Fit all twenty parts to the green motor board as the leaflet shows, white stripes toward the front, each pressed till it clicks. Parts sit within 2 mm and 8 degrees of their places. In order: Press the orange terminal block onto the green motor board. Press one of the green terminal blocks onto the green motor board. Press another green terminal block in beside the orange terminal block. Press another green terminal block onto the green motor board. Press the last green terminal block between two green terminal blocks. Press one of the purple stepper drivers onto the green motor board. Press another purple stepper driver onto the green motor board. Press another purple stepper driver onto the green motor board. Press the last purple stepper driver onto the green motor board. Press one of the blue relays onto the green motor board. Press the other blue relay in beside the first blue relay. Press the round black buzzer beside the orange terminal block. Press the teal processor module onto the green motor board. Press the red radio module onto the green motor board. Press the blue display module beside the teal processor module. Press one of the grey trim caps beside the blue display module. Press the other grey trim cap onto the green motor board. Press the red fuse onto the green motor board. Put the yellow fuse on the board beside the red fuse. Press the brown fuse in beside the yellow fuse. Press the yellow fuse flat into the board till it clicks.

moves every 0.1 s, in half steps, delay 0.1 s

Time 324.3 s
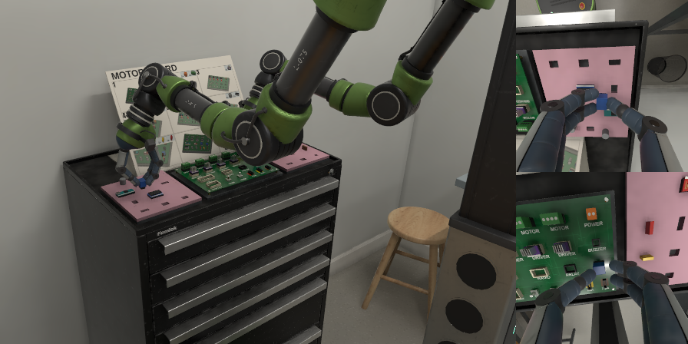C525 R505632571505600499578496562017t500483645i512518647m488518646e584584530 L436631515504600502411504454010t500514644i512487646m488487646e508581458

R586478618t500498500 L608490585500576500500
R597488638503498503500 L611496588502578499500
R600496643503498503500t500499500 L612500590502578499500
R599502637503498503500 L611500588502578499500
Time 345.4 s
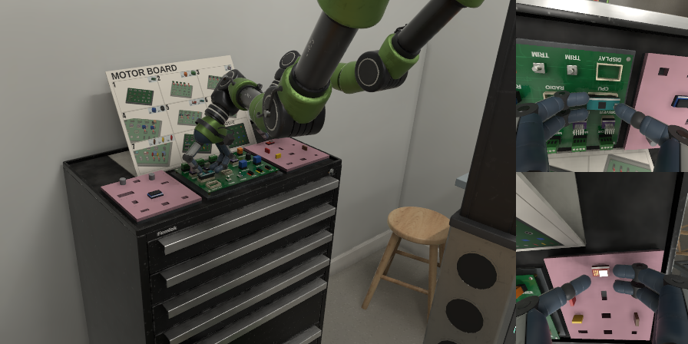C525 R513642611495600496577506564027t500477630i512522630m488521631e579571555 L469641541492599491423488438032t500525629i512476631m488476631e519575476

R501514497t500505500i500495500 L501516496
R499510498t500505500i500495500m500494499 L501520496
Rt500505500i500495500m500494499
Rt500505500i500495500
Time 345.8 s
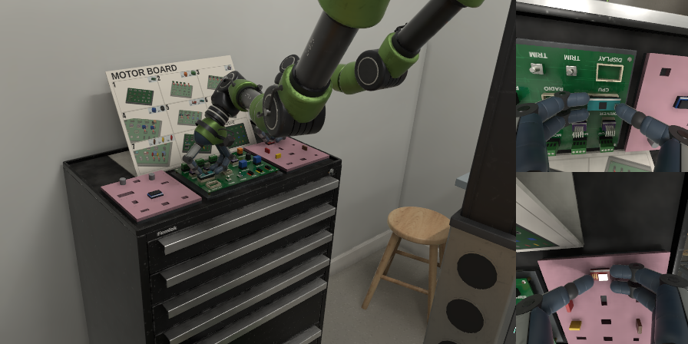C525 R514645611495600496577506564017t500482630i512517630m488516631e579571555 L469642541492599492423488438033t500526629i512476630m488476630e518574477

Rt500501500i500501500m500499500
Rt500503497i500499499m500497498
Rt500506496i500497498m500495498
Rt500507495i500496498m500494497
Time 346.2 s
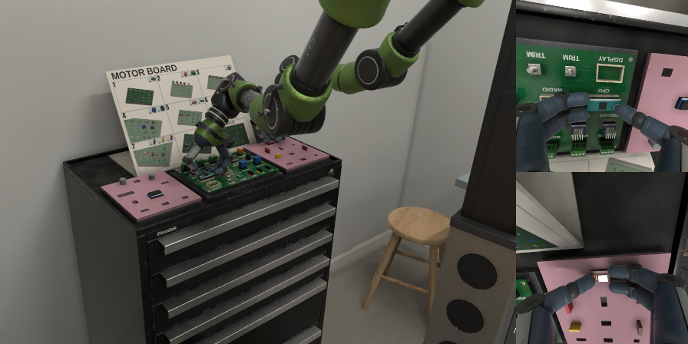C525 R513645611495600496577506564016t500483630i512516630m488515631e579570555 L469642541491599491423488438033t500526629i512476630m488476630e518574477

hold
Rt500508496
R499498498 Lt500494498i500504499m500504499
R501490497 L501504497t500498500i500502500m500501500
R501478497 L501498497t500501500i500499500m500499500
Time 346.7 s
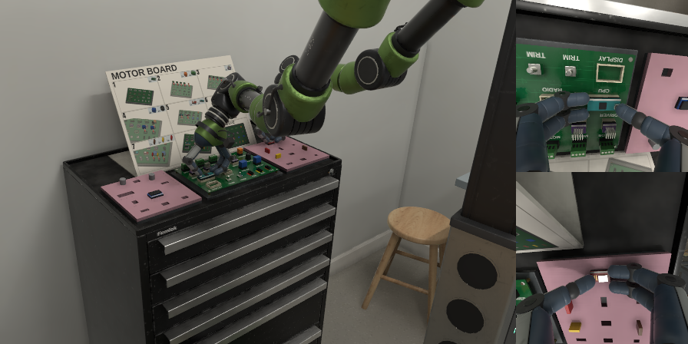C525 R513645611495600496577506564016t500483630i512516630m488516631e579571555 L469642541491599491423488438033t500526629i512476630m488476630e518574477

R498460494497494499500 L501490497t500502500i500498500m500498500
R495444491497484499500 L499478496500498500500t500503500i500497500m500497500
R485440476496464499500 L497464497500492500500i500497500m500497500
R476448462498442501500 L490454495500482500500t500500501i500500501m500500501
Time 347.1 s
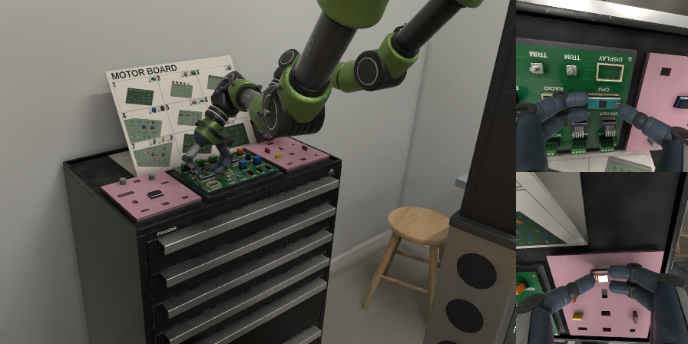C525 R513639610496600495574507567016t500483630i512516630m488516631e579571555 L469641541492599491423488437037t500528629i512474630m488474630e518575477

R465464447499420503500 L476460498502462499500t500497500i500503500m500503500
R457480437499404504500 L456470502504440501500t500498501i500501500m500501500
R447490434499396504500 L440484504506418500500t500498499i500502499m500502499
R443496433502392506500 L430494505511402500500t500500501i500499500m500499500
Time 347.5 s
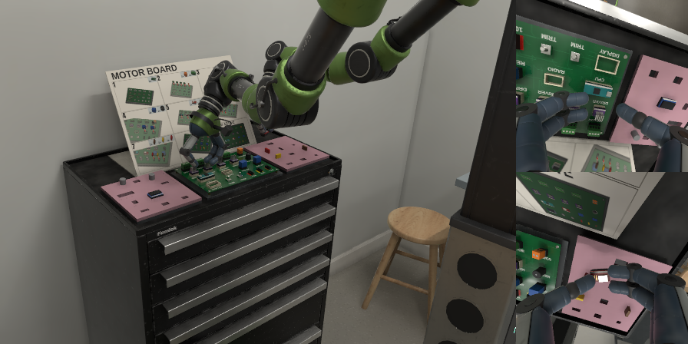C525 R507634602497600493533508594016t500483630i512516630m488516631e570564557 L464635542494599491443489418034t500526629i512475630m488475630e512568483

R439498434505390507500 L428498500513390502500
R440498432507388508500 L430498493518382502500
R440498430510388509500 L437496484520376502500
R443498427514386510500 L443496475521372499500
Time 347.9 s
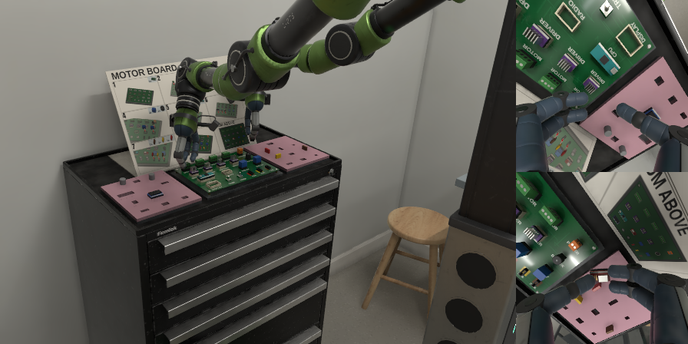C525 R497635594497600494481505598016t500483630i512516630m488516631e559556558 L454636543497600496493496400035t500527630i512475630m488474631e502556490

R447498425516384509500 L452496470520368495500t500500499
R450498424517384507500 L456496465516366492500
R454498423515384501500 L463494460510366486500
R460496421513384495500 L467492454504366480500
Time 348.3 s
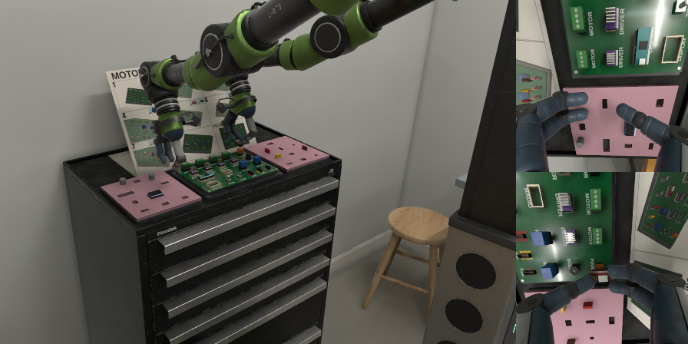C525 R488635583494600500427495568016t500483630i512516630m488516631e549550551 L445636539498600505560505420035t500527629i512474630m488474631e489549488

R467494418509384490500 L472492448498368475500
R474492414506384487500 L476492443495370474500
R482492411505386483500 L483492438491374475500
R487494409503388484500 L489492432492378477500
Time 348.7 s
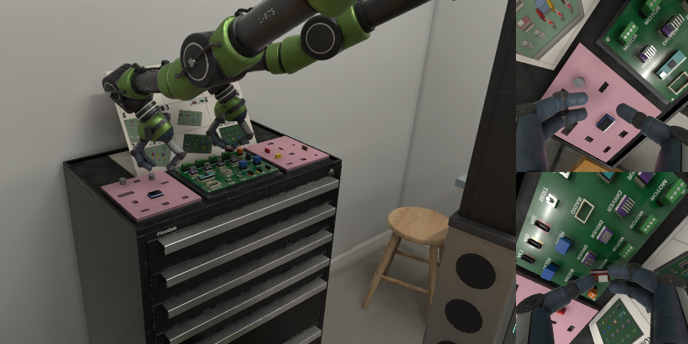C525 R481635569498600502400498503016t500483630i512516630m488516631e541550537 L440635531507600506599494488035t500527629i512474630m488474631e481555475

R494496409501394485500 L495492432492386482500
R500500415502402487500 L500496432494396487500
R508508425500418489500 L506502443495414491500
R514518442500438494500 L508510455496434495500
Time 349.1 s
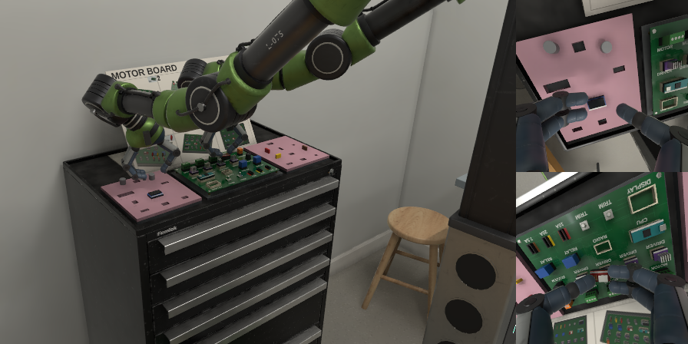C525 R480635555504600504413506451016t500483630i512516630m488516631e544559524 L438635521512599507588486545035t500527629i512474630m488474631e488570460

R512526462499460496500 L507518472499458498500
R509530482 L506526485500478500500
R506524492 L504522494
R504514499501498502500
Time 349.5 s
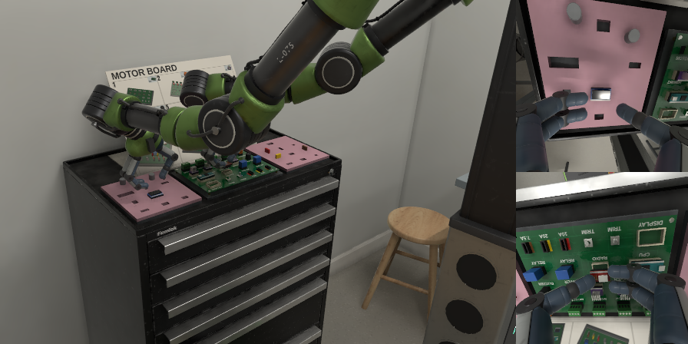C525 R481639551506600504423507437016t500483630i512516630m488516631e547563520 L439638517511599509579486560035t500527629i512474630m488474631e491574456

hold
hold
hold
hold
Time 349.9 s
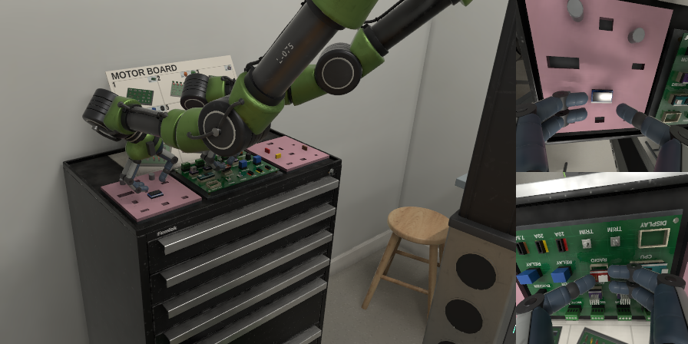C525 R481640551505600504423507436016t500483630i512516630m488516631e547563520 L439639517511599509578486561035t500527629i512474630m488474631e492574455

hold
R505500502 L503498501
R506500504 L503498503
hold
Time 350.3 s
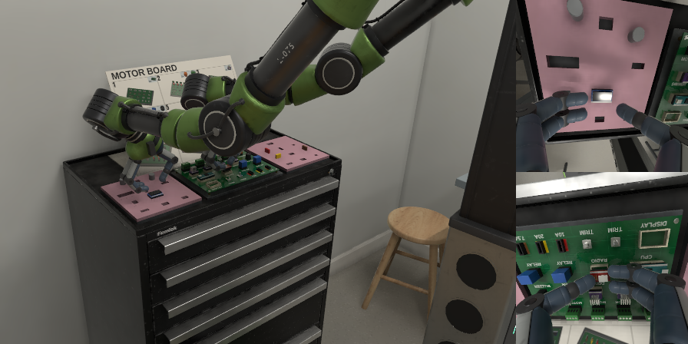C525 R481640551505600504423507436016t500483630i512516630m488516631e547563520 L439639517511599509578486561035t500527629i512474630m488474631e492574455

hold
hold
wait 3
L504504499
R506498498499498503500 L504512499500498500500
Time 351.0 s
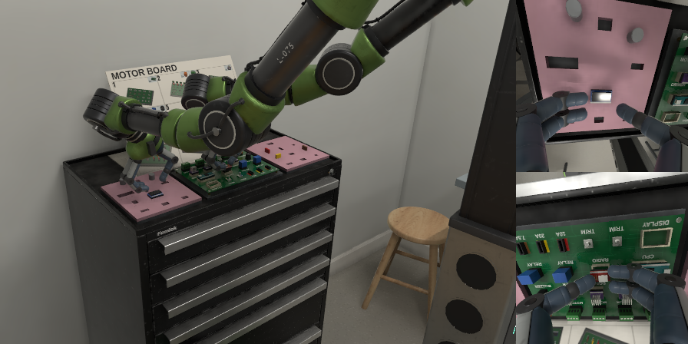C525 R481640551505600504423507436016t500483630i512516630m488516631e547564520 L439639517511599509578486561035t500527629i512474630m488474631e492574455

L504518499
R506500498 L504522501
R504502501 L503520501
R504504501 L504518501t500496500i500504500m500504500
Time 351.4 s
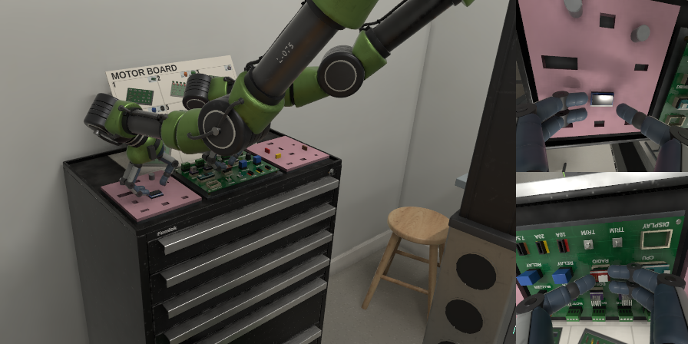C525 R481640551504600504424505436016t500483630i512516630m488516631e549565520 L439642517511599509578486561035t500527629i512474630m488474631e492574455

R504508501 L502514499t500492500i500508500m500508500
R504510499 Lt500498499i500502499m500502499
R504514499 L502504499t500498500i500502500m500502500
R504518499 Lt500496500i500505500m500505500
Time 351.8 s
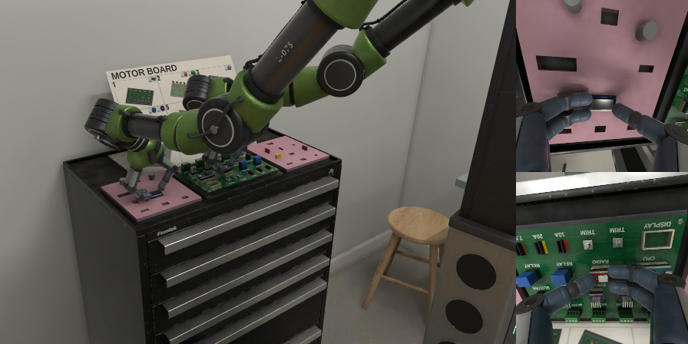C525 R481641551504600504424505436016t500483629i512516630m488516631e548564520 L439645517511599509578486561026t500522629i512479630m488479630e491574456

R504518501 Lt500496501i500504501m500504501
Lt500496500i500505500m500505500
Lt500499499i500501499m500501499
Lt500496497i500503498m500503498
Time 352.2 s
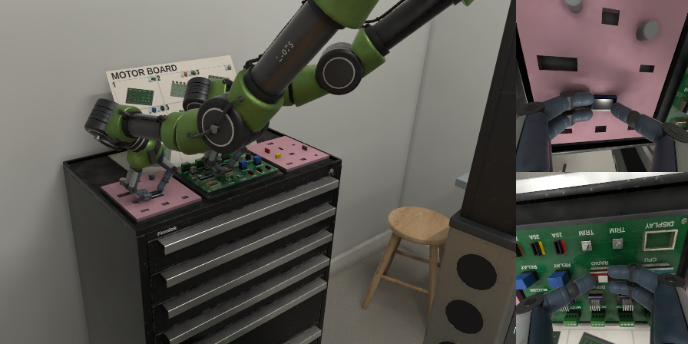C525 R481643551504600504424506436016t500483629i512516630m488516630e547563520 L439645517511599509578486561021t500520630i512481631m488481631e491573456

Lt500493496i500505497m500505497
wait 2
R504504501t500504499i500498500m500496499
R504498501t500501500i500499500m500499500 L504498501
R504488501t500498500i500502500m500502500 L504490501
R504478501499500504500t500497500i500503500m500503500 L506476500500498500500
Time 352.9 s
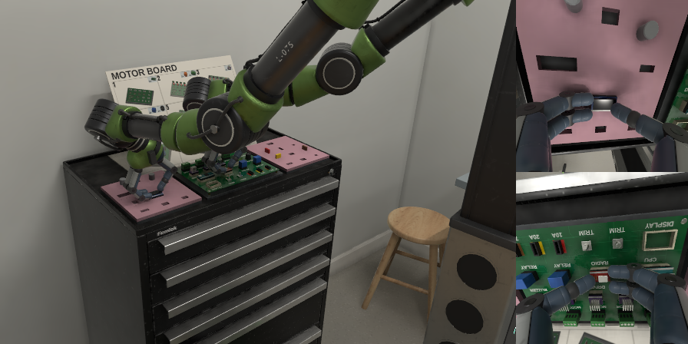C525 R481642551504600504424506436016t500483629i512516630m488516630e548564520 L439645517511599509578486561021t500520629i512481631m488481631e491574456

R506464504502504512500m500503500 L517456505
R511452509506512523500t500496500i500504500m500504500 L534438512
R518454521507532538500t500489500i500511500m500512500 L573440528
R524462534505552551500t500481508i500519508m500519508 L610454542
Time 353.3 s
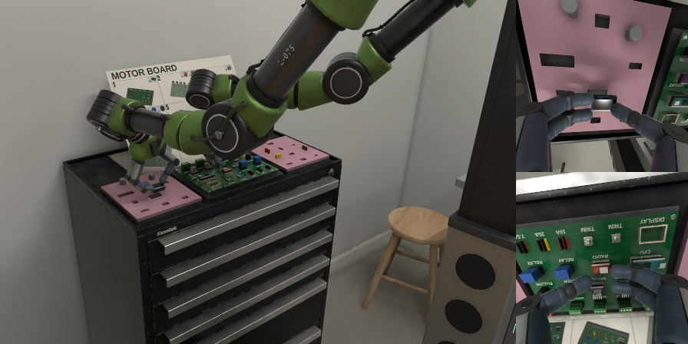C525 R482636552494600506420499440028t500477629i512522630m488522631e556571519 L443637519511599509577486562021t500520629i512481631m488481631e496577454

R529476547499574559500 L641474557
R534484554492590562500i500510506 L651490562
R538488555482600559500t500497502 L638506556
R542490553473606556500 L613518543
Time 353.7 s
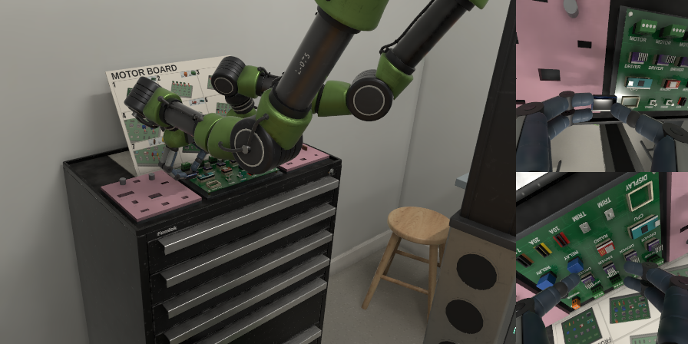C525 R485633560466593513407469480059t500461637i512537638m488537638e570580521 L465634528510599509577486562021t500520629i512481631m488481631e509583453

R544490548464610549500 L575528527
R544490546459612540500 L541532513
R544490546454612531500 L517524505
R544490546448612522500 L506514500500498500500
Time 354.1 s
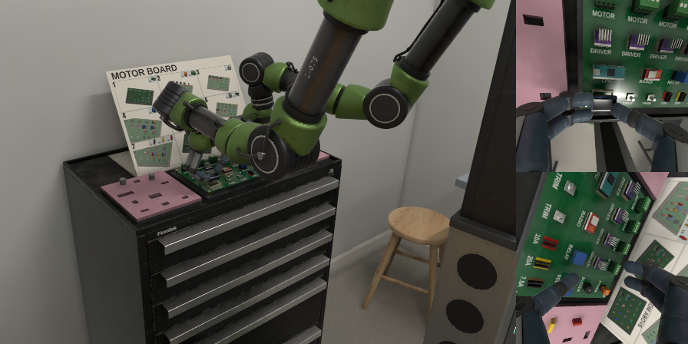C525 R491632567454587519420451534060t500461638i512538638m488537638e578583523 L474638531511599509577486562021t500520629i512481631m488481631e513585452

R544490548445614513500
R544488548444614503500
R542488549445616494500
R540488549445616487500
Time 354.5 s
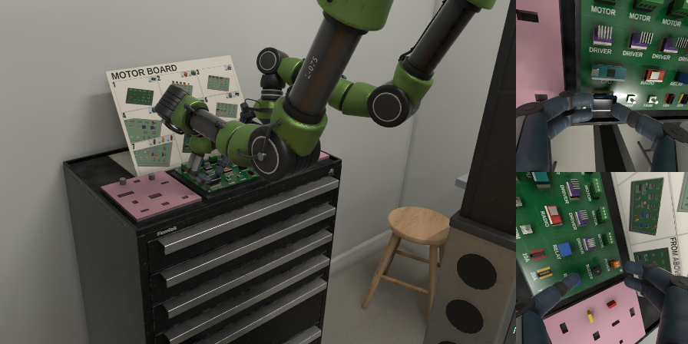C525 R497630575461590521462464585060t500461638i512538638m488537638e583584528 L474640531511599509577486563021t500520629i512481631m488481631e514585452

R540490549449616482500
R539490552454616478500
R539490550460616476500
R537490551466614476500
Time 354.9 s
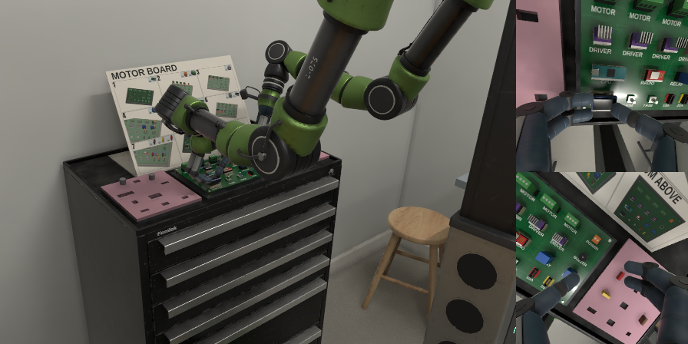C525 R505629584484598512528492596060t500461638i512538638m488538638e582582535 L474640531511599509577486563021t500520629i512481631m488481631e514585452

R533490546473602478500
R528492539480588479500
R520494527488568483500
R515496518494548489500
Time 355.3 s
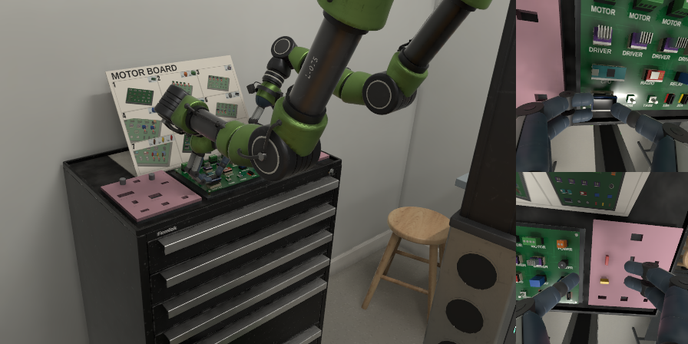C525 R510628591500600503571497570060t500461638i512538638m488538638e582580539 L474640531511599509577486563021t500520629i512481631m488481631e514585452

R508496510498528494500
R506498504499514498500
hold
hold
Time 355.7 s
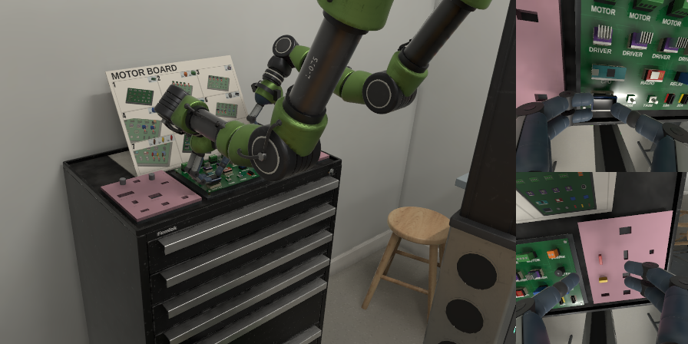C525 R511628592503600502579496561060t500461638i512538638m488538638e582580539 L474640531511599509577486563021t500520629i512481631m488481631e514585452

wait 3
R501498496 L499500498
R499498496 L499500496
hold
hold
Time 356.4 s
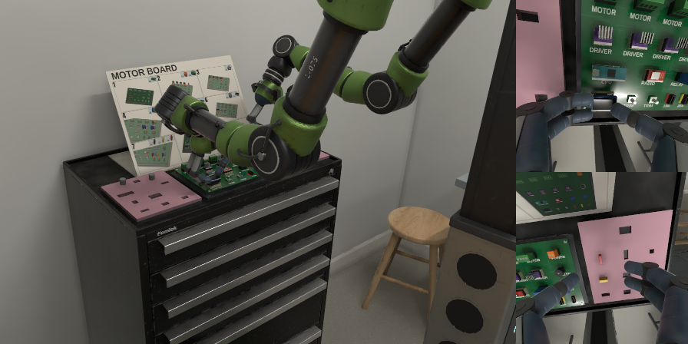C525 R511628592503600502579496561060t500461638i512538638m488538638e582580539 L474640531511599509577486563021t500520629i512481631m488481631e514585452

R501498497
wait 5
Rt500498501i500502501m500502501
Rt500490506i500509506m500510506
Rt500477509i500520509m500520509
Rt500471506i500526507m500526507
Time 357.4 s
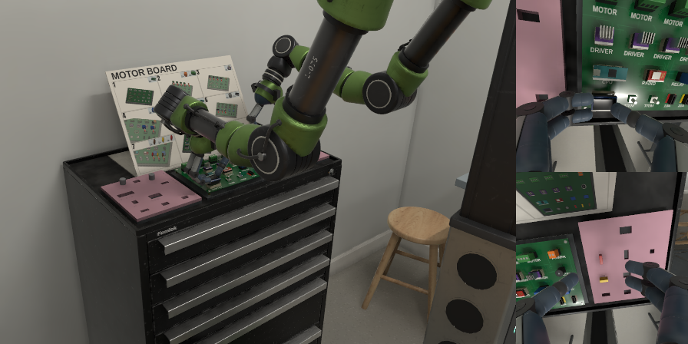C525 R510628592503600502579496561073t500454642i512544642m488544642e582580539 L474640531511599509577486563021t500520629i512481631m488481631e514585452

Rt500476502i500522503m500522503
hold
Rt500494499i500509499m500508499
hold
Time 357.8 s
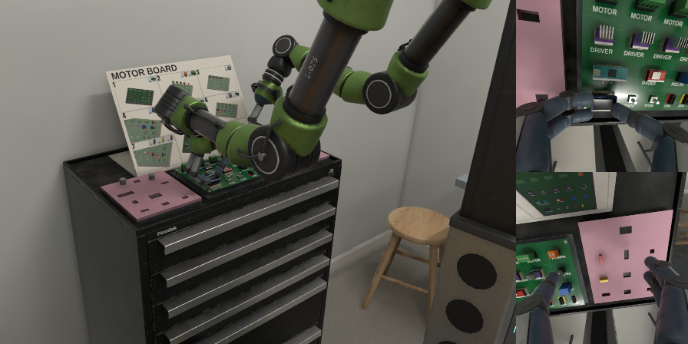C525 R510628592503600502579496561125t500427646i512569647m488569647e582580539 L474640531511599509577486563021t500520629i512481631m488481631e514585452

hold
Rt500509500i500490500m500491500
Rt500513500i500488500m500488500 L502500499499502498500
Rt500512500i500489500m500489500 L502502499
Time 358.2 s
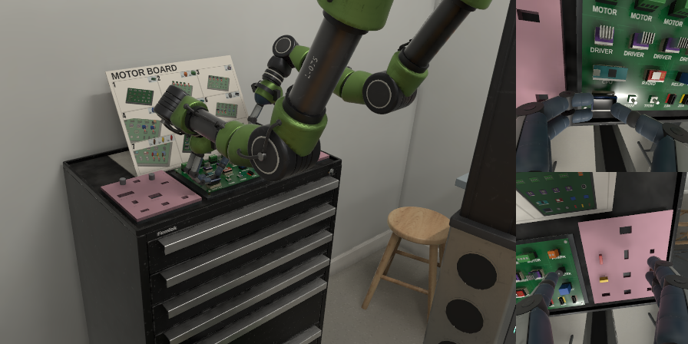C525 R510628592503600502579496561121t500430646i512568647m488568647e582580539 L474640531511599509577486563021t500520629i512481631m488481631e514585452

Rt500511500i500489500m500490500 L502506499
Rt500512500i500489500m500489500 L502508499
Rt500511500i500489500m500489500 L501510497
Rt500511500i500489500m500490500 L501514497
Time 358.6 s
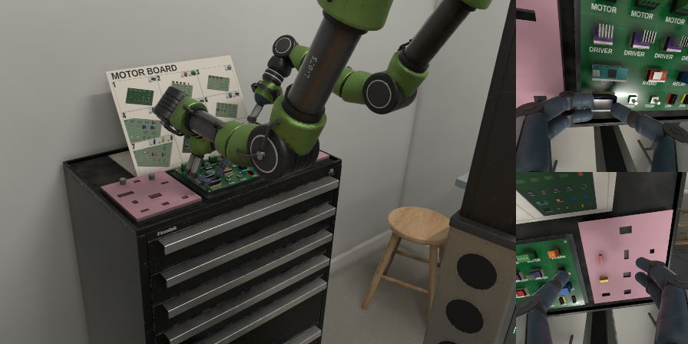C525 R510628592503600502579496561088t500447646i512552647m488552647e582580539 L474641531512599508577486562021t500520629i512481630m488481631e513585452

Rt500511500i500489500m500489500 L501518497
Rt500511500i500489500m500489500 L501518497
Rt500512500i500489500m500489500
Rt500512500i500488500m500488500
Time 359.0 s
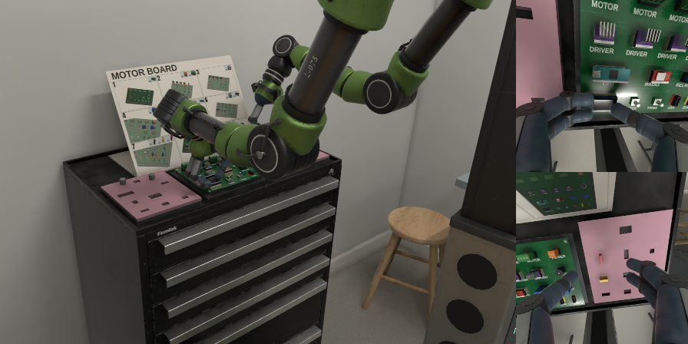C525 R511628592503600502579496561062t500461646i512539647m488539647e582580539 L474642531512599508577486562021t500520629i512481630m488481630e513584452

Rt500512500i500488500m500488500
Rt500512500i500488500m500487500
Rt500513500i500487500m500487500
Rt500512500i500487500m500487500
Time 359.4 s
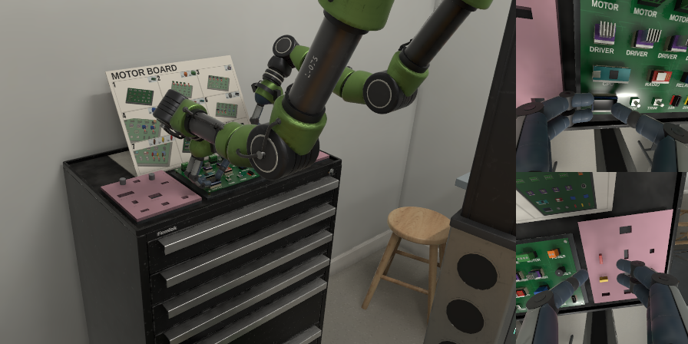C525 R511628592503600502579497561036t500474646i512527647m488526647e582580539 L474642531512599509577486562021t500520629i512481630m488481630e513584452

Rt500503499i500497499m500497499 Lt500493496i500504499m500504499
Rt500507498i500494498m500494498
R499504498t500502499i500498499m500497499 L502506499t500495498i500502500m500503500
R499518498t500506498i500495499m500494499 L502502499t500499500i500501500m500501500
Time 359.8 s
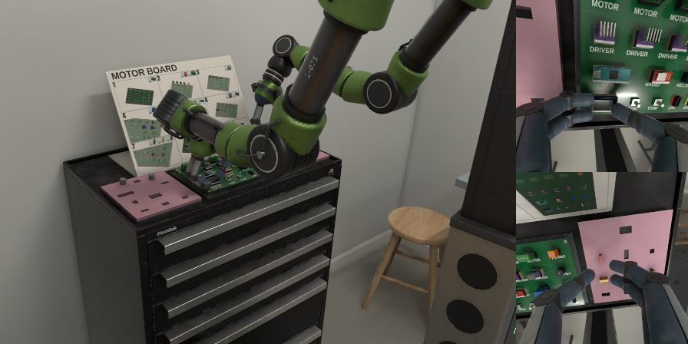C525 R511628592503600502579496561018t500483645i512518646m488518646e582580539 L474642531512599508577486562022t500520628i512482630m488482630e513584452

R499532498t500508497i500493498m500493498 L502494499t500501500i500499500m500499500
R500542500t500499501i500501501m500500501 L502486499t500503500i500497500m500497500
R502540499t500497502i500502501m500501501 L500474500498502501500
Rt500501500i500499500m500498500 L494458502496508501500i500497500m500497500
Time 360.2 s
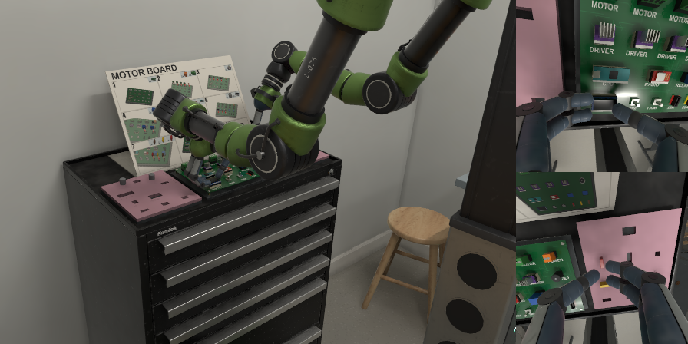C525 R510633592503600502579496561010t500487644i512514645m488513646e582580539 L474642531512599508577486562025t500522628i512480630m488480630e513585452

Rt500498501i500500501m500501501 L483454506495520504500t500506501i500493501m500493501
L464458519494540506500t500514507i500485507m500485507
L445470530491562510500t500514508i500485508m500485508
Rm500501500 L427484540489582510500t500510506i500489506
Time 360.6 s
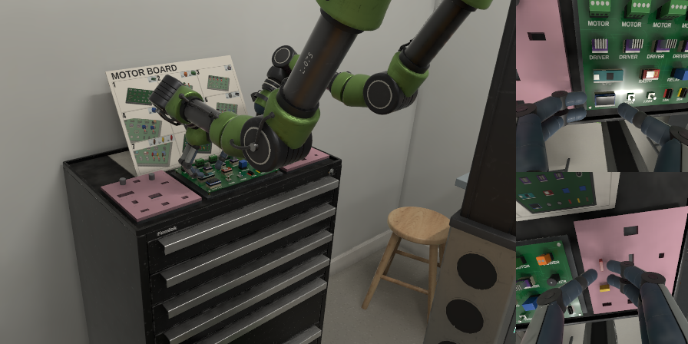C525 R510635592503600502579496561013t500484645i512515647m488514647e582581539 L470635533510599504585489552045t500532633i512469634m488469634e510582456

L420492545489594512500t500505503
L421494540492600513500m500498501
L426492532494604515500
R503498497 L435488514497610516500
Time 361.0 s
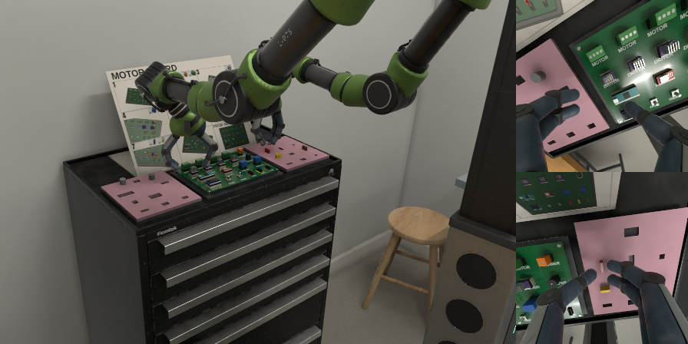C525 R510636592503600502579496561014t500484645i512515647m488515647e582581539 L457635540502600496600498505060t500539637i512462638m488462638e496567474

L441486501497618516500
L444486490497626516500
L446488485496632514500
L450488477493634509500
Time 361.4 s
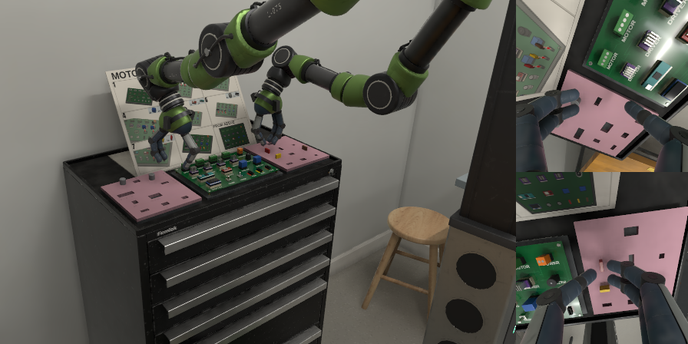C525 R510635592503600502579496561014t500484645i512515647m488515647e583581539 L446634541491600497583506445060t500539637i512462638m488462639e488548488

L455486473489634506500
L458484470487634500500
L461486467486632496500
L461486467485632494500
